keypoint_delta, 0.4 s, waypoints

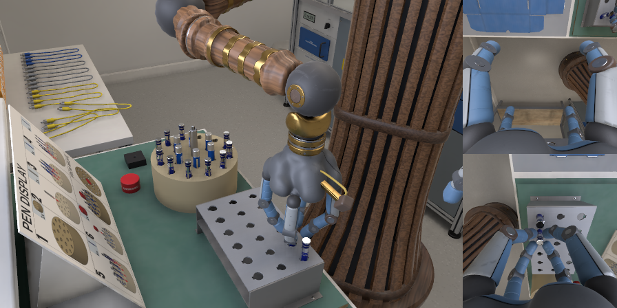R 124 541 565, 0 100 0, -94 0 33, 23, tips 0 -21 179, 21 0 179, 0 21 179, -21 0 179. L 396 334 381, 0 100 0, -95 0 32, 195, tips 0 110 179, 110 0 179, 0 -110 179, -110 0 179. Camera 1482, 1 56 83, 100 -1 0

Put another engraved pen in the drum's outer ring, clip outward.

R500506500495501501504501498i500500500m500500500r500500500 L500500500500501500500500500
